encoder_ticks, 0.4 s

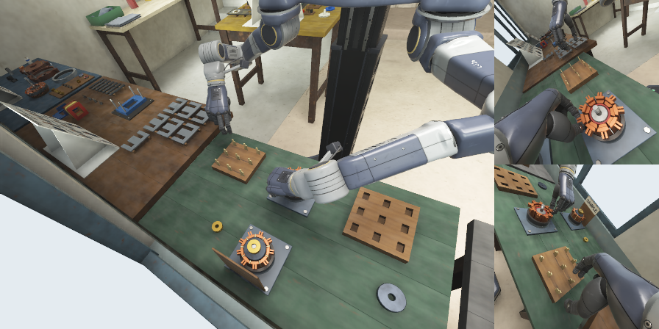R joints 103 58 -76 127 79 -82 -13, 345 -296 928, 0 0 -100, 87 50 0, 52, tips 15 14 124, 24 81 126, 6 80 125, -10 40 66, -21 39 59. L joints 22 89 -106 71 135 -59 -62, 471 -5 875, -16 -3 -99, 11 99 -4, 0, tips 16 -38 124, 17 -57 125, 7 -45 63, -10 -42 56, -22 -42 51. Torso joints 529. Base. Camera 780 165 1441, -46 -45 -77, -53 83 -17
3216,2711,1178,3493,2944,1112,1902,52,15,14,124,24,81,126,6,80,125,-10,40,66,-21,39,59,2302,3066,847,2856,3585,1380,1344,0,16,-38,124,17,-57,125,7,-45,63,-10,-42,56,-22,-42,51,529,0,0,2048

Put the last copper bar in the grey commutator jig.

3216,2711,1178,3494,2944,1112,1902,52,15,15,124,24,81,126,6,81,125,-10,40,66,-21,39,58,2301,3061,846,2854,3581,1383,1343,0,18,-52,119,19,-43,119,6,-45,63,-10,-42,56,-21,-42,51,529,0,0,2048
